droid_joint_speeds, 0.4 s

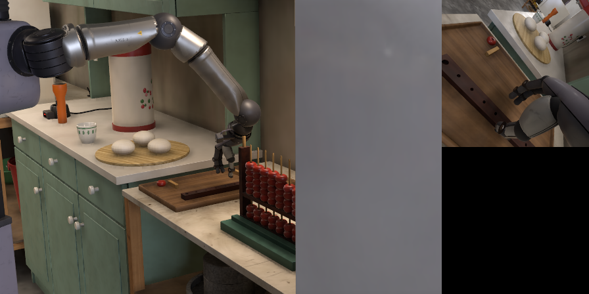R joints 104 30 -20 67 -123 62 38, 471 -361 62, 0 0 -100, 39 92 0, 40, tips 12 13 104, 20 66 105, 5 65 105, -8 34 55. Torso joints 827. Base. Camera -1053 -1510 628, 77 59 -25, 60 -80 -3

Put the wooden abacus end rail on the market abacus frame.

[-0.02, 0.00, 0.01, -0.01, 0.01, 0.00, 0.00, 0.50, 0.000, 0.000, 0.000, 0.000, 0.000, 0.000, 0.000, 0.000, 0.000, 0.000, 0.000, 0.000, 0.000, 0.000, 0.000, 0.000]
